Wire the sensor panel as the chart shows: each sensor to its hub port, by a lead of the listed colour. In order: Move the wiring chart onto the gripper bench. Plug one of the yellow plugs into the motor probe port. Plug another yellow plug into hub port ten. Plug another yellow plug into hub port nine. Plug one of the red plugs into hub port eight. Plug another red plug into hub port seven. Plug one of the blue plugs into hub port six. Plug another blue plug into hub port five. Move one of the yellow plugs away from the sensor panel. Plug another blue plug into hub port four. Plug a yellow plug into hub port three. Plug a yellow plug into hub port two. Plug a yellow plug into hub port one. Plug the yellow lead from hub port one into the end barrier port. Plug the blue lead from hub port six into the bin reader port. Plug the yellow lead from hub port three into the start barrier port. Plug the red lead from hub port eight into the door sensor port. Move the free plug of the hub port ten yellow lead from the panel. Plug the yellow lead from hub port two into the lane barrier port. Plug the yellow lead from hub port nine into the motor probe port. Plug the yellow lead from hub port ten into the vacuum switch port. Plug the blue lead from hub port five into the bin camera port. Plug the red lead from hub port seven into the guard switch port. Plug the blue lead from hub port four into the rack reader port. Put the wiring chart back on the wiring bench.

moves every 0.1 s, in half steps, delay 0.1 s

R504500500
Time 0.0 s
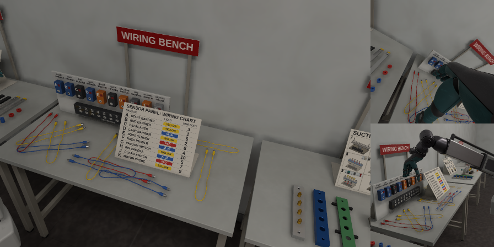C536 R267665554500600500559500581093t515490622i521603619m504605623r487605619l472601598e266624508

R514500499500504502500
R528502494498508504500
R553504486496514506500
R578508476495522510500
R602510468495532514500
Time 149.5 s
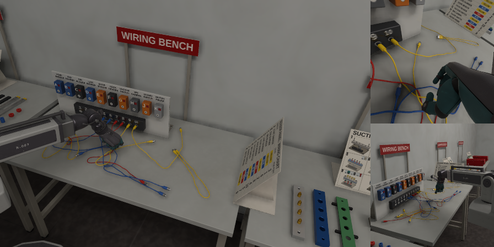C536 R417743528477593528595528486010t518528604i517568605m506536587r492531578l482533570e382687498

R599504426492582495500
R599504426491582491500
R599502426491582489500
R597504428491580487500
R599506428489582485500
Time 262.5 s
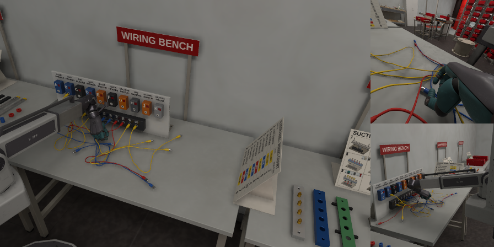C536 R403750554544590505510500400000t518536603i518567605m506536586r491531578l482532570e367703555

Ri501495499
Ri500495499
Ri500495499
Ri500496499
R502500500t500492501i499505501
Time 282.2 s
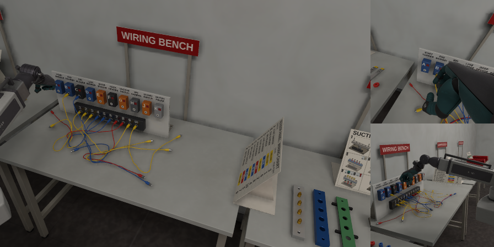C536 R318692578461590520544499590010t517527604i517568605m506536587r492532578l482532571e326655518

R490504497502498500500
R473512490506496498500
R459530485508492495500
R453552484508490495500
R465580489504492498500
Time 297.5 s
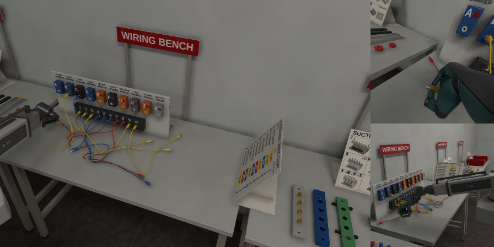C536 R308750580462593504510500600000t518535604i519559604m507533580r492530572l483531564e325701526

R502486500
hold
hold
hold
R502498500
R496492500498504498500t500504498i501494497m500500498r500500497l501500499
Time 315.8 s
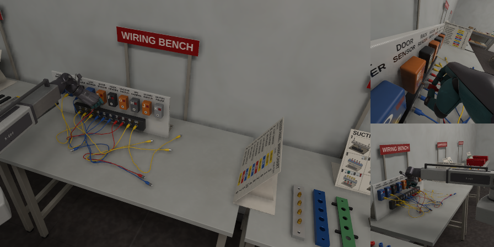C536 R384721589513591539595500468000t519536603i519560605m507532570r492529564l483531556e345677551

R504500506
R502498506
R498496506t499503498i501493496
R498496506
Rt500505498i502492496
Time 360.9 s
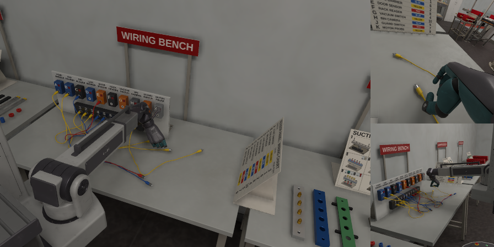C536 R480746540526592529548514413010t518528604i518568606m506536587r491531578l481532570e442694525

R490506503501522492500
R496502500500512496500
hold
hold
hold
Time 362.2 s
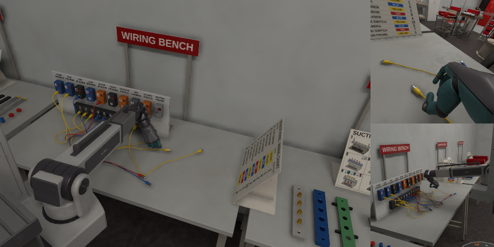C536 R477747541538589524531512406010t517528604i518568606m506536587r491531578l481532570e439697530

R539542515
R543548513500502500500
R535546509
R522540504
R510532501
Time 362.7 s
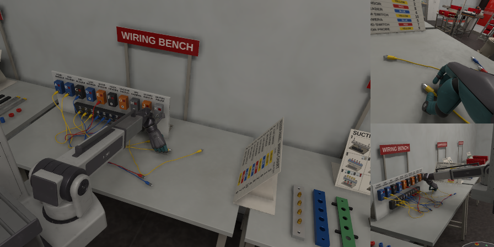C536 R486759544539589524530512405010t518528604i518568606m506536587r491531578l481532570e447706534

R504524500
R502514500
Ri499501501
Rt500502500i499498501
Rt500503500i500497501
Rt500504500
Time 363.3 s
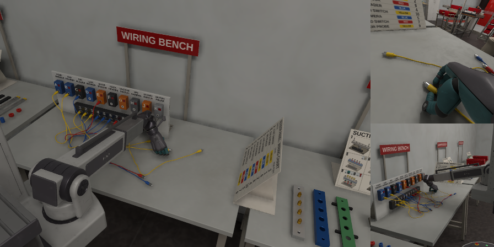C536 R487762544539589523530512405008t517528604i518566603m506536587r491531578l481532570e448710535

Rt500504500i500497501
Ri500497501
R500504502t500503500i500497501
Rt500499500i499501502
Rt500501498i500500501m500499498r500500498l501500499
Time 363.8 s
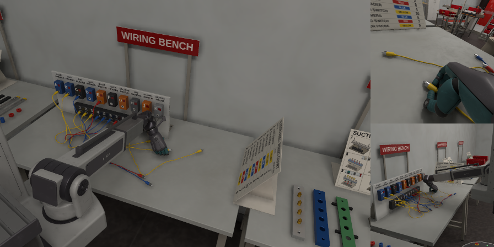C536 R487763544539589524530512405000t517533604i519560603m506536587r491531578l481532570e448711535

Rt500504497i500498499m500498496r501499496l502499496
Rm500498496
Rt501504499i501496499m500498496r500499496l502500496
Rm500498496r500499496l502500496
Rm500498496r500499496
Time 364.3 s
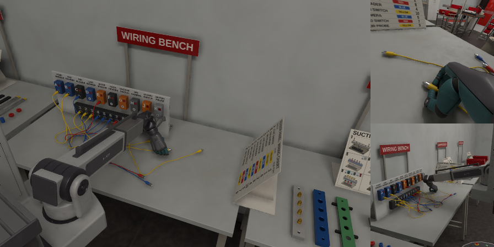C536 R487763544539589524530512405000t518535603i519559602m507534583r492530575l483531566e448711535

Rt500503499i500496499m500499496r500499496l501499496
Rm500499496r500499496l500499496
R502500500m500499496r500499496
R502496500m500499496r500499496l500500497
R502490500m500499496r500499496
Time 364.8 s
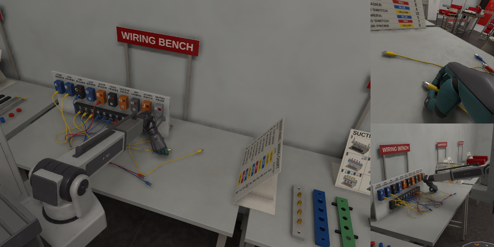C536 R487762544539589524530512406000t518535604i519559603m507532577r492529569l483530560e448711535

R504482502t500501498m500500497r500500496l500501498
R504472502t500500499i501497498m500501498r500501498l501500501
R506464502m500502502r500502500l501500503
R506454500m500501504r500501502l500500505
R504452500i500497499m500501504
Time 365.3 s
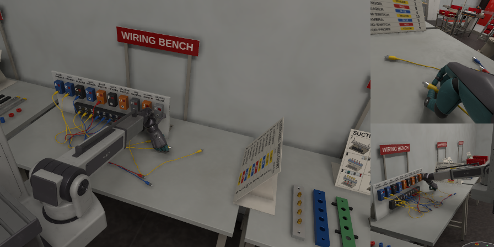C536 R487757544539589524530512406000t518535604i519560604m507532573r492529566l483531558e448705535

R502456502
R500468502m500501502r499500501l500500503
hold
R502496500
hold
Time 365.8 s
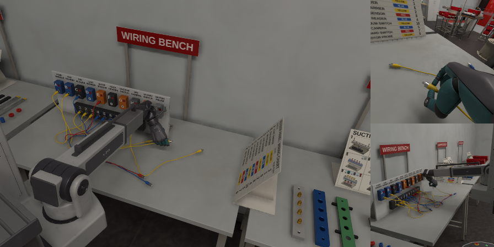C536 R487747545538589524530512406000t518535604i519560604m507534577r492529570l482531562e448697535

hold
R494490500t500502499i501495497r500500498l501500500
R486478501m500499497r500500496l501500498
R474462502500498498500t499504498i501494496m500499496l501500497
R462450503500496498500i501494497m500499496r500499496l501500497
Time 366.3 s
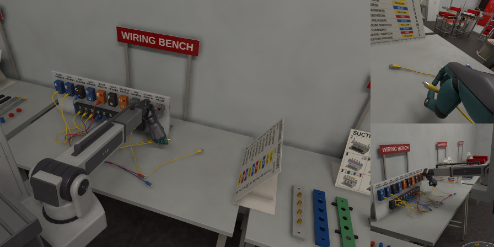C536 R485744545539589524531512406000t518535604i519559603m507533576r492529569l483531561e447695535

R452440500500494498500t500504498m500499496r500500496l501500497
R444436498502494498500t501505498i501494497m500500497r500500496
R440436497502492498500t501506497i501493496m500500497
R436438497502488498500t501507496i502492495
R429442495504486498500t501508495i502491495r500500498
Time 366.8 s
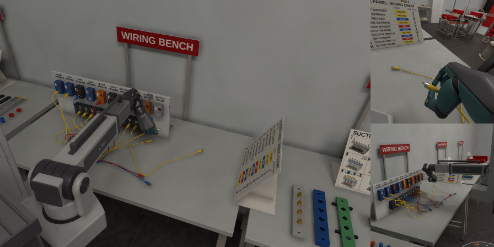C536 R470727544539588527537512408000t517535605i519558603m507533571r492529565l483531557e433682532

R423446496504484498500t501509495i502490494
R417454492504482498500t501510495
R413462489502478500500
R411472489502476500500
R411482491502474500500
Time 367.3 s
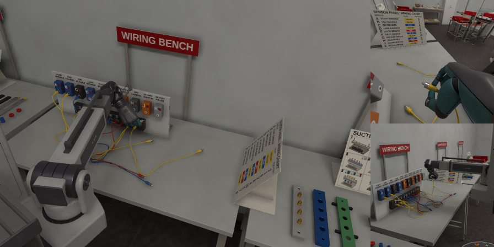C536 R447714543535586537553514416000t517535605i519558603m507532570r492529564l483531557e413672522

R409488491504472500500
R407492491502470500500
R405496491500468502500
R405500495500468502500
R406500501500468502500
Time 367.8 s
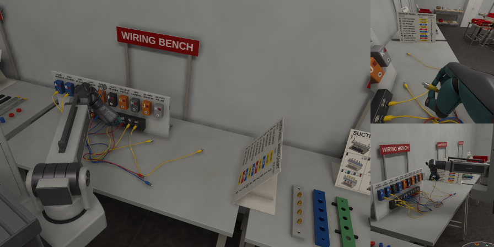C536 R421712540525585546573515434000t517536605i519558603m507532570r492529564l483531557e392669510

R406502507500468502500
R409504511498468502500
R409508515496470502500
R410510525494474500500
R408512535492476501500t503510494
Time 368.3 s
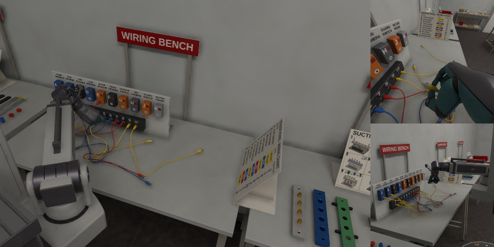C536 R395713543511586550589514456000t517536605i519558603m507532570r492529564l483531557e373670503

R416512549488482501500
R424512560486488499500
R431512572484492497500
R439512573484494497500
R446512576486496499500
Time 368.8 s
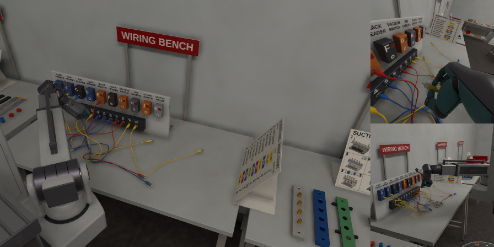C536 R373716557508591540594507466000t518536605i519558603m507532570r492529564l483531557e354671518

R452512578486496499500
R458512580488496497500
R466512577490498497500
R483512566494500498500
R498510552
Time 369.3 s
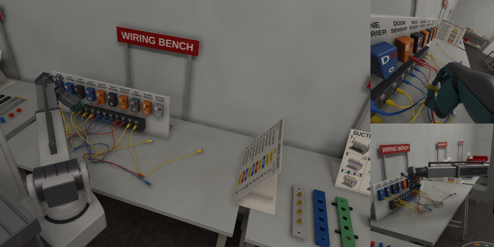C536 R361720577510595529595500468000t518536605i519558603m507532570r492529564l483531557e340674543

R507506536
R510502523t501506496i501493497m500500499l501500500
R509500511t501504497i501496498
hold
Rt500504497
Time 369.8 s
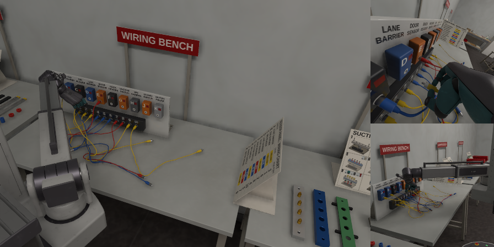C536 R362721584510595528595500468000t518536605i519559604m507532570r492529564l483530557e340675553

hold
hold
R509498513
R516496527
R521494532498500500500
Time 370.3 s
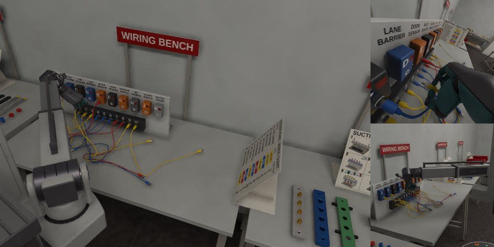C536 R362721586510595529595500468000t518536604i519559604m507532570r492529564l483530557e340675553

R520492531
R518494531
R516496529
R512498523
R507498515
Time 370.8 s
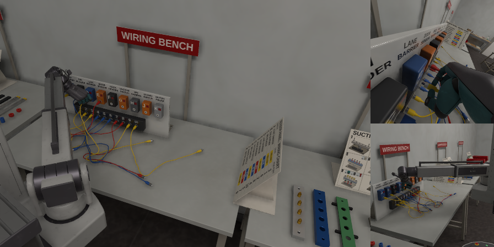C536 R366719594510596528595500468000t518536604i519559604m507532570r492529564l483530557e343674562

R507500510
R506500506
R506502504
R508504503
Ri501494496m500500501
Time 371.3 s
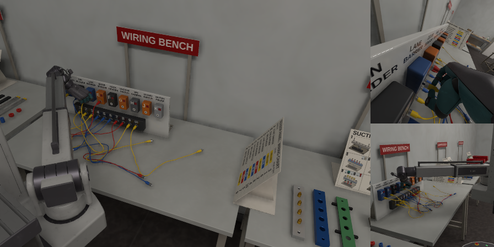C536 R367720596510596528595500468000t517536604i519559604m507532570r492529564l483530557e344674564

R504502502t502504498i501493496
Rt502505497i501492495
Rt502507497i501491495
Rt502508496i501490494
Rt503511494i503488492
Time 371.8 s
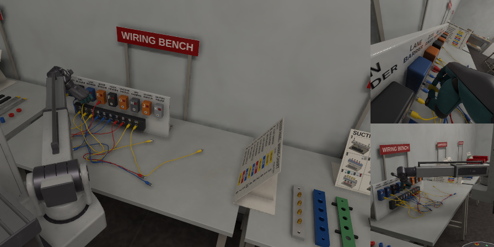C536 R367720596510596528595499468000t517536604i519558603m507532570r492529564l483530557e344674564

R504500504t503515490i503485489
Rt503516490
R505500508t504517490i504484489
R505500512
R505500514t504517489
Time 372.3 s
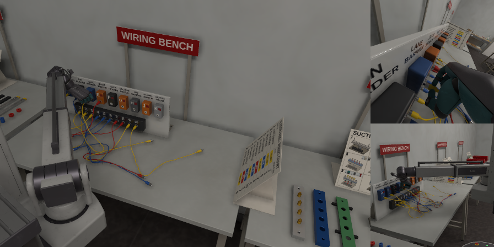C536 R368720597510596528595499468000t517536604i519557602m507532570r492529564l483530557e345674565

R507500513
R507502515
R507502515
hold
hold
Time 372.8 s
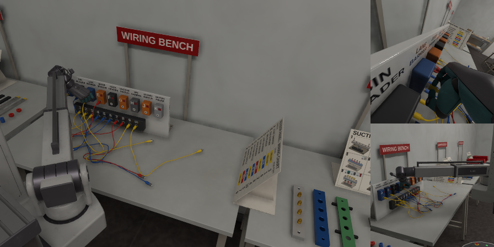C536 R368720598510596528595499468000t516536604i519557602m507532570r492529564l483530557e345674567

R502502504
R500502498
R500500496
R500500496t503513492i503488493
R500500498t501505498i501496498r500500499
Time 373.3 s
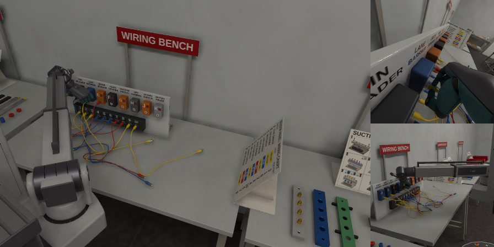C536 R368720598510595528595500468000t518536605i519557602m507532570r492529564l483530557e345674566

Rt499500500i500501500r500500501l499500500
Rt499499500r499500500l499500500
Rt499499500r499500500l501500500
Rt500498500i500500499r500500499l501500500
R502500500t500497499i500502500
Rt500493499i499507502m500500504r500500503l500500504
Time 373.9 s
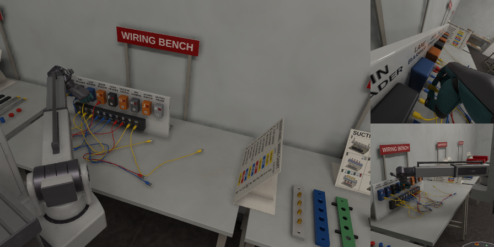C536 R368720597510596528595500468000t517534605i519560603m507532570r492529564l483530556e344674566

Rt500493500i498510502m500500507l500501508
Ri498508502m500502511r499501509l500500506
Rt500499500i499503501m499502510r499501506l500501509
Rt500500499m499503509
Rm500501503r500501503
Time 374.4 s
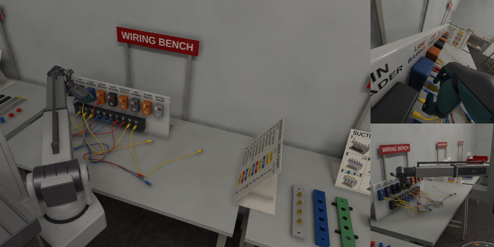C536 R367720597510596528595500468010t517527605i517569605m507534581r492529572l482530564e344674565

Ri500499500m500501503r500501503l500502504
Rm500501502r500501503l500501502
R502500498r500501502l500501502
R502498494m500501501l501501502
R499494486
R494486476
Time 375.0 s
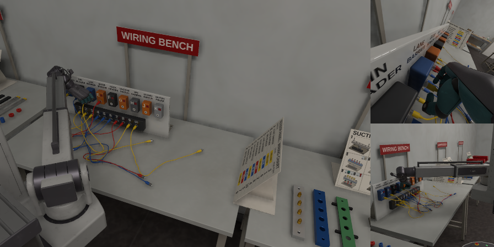C536 R367720597510596528595500468010t517527604i517569605m506536586r492531578l482532570e344674565

R491476463
R492468452
R510464447502504502500
R536466447506510502500
R578478446510518499500
